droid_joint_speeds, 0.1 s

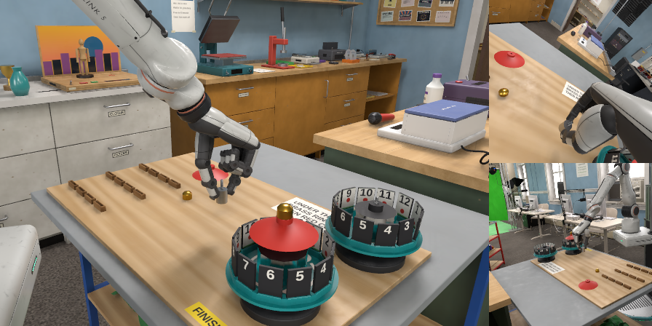R joints -26 8 127 -31 12 32, 537 241 123, -2 -1 -100, 95 31 -2, 8, tips 21 46 176, 22 86 177, 10 64 89, -15 60 80, -31 59 72. Torso joints 518. Base. Camera 335 -515 465, 29 89 -34, 95 -31 2

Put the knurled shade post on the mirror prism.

[0.33, 0.14, -0.32, 1.64, 0.11, -2.05, 1.00, 0.000, 0.000, 0.000, 0.000, 0.000, 0.000, 0.000, 0.000, 0.000, 0.000, 0.000, 0.000, 0.000, 0.000, 0.000, 0.000, 0.000, 0.000, 0.00]
